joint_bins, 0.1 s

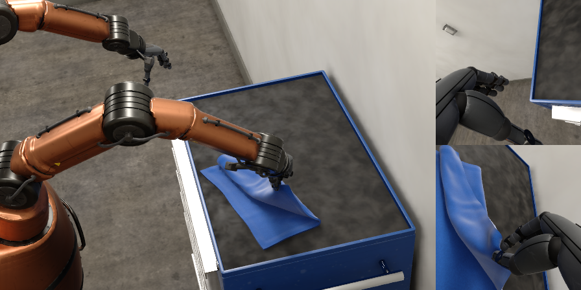R joints 60 34 9 82 29 38 -92, 419 -567 1073, -1 -1 -100, 98 22 -1, 0, tips 15 33 104, 14 47 104, 6 38 53, -9 36 47. L joints -44 58 -22 79 -38 28 60, 586 -101 1135, 0 0 -100, -100 0 0, 81, tips 13 10 103, 18 -89 104, 3 -89 105, -11 -90 102. Torso joints 270. Camera -613 -1213 2238, 60 47 -65, 55 -83 -10

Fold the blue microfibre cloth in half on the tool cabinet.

135 129 131 130 126 135 114 0 128 128 128 128 128 128 128 128 128 128 128 128 128 128 128 128 128 128 128 255 128 128 128 128 128 128 128 128 128 128 128 128 128
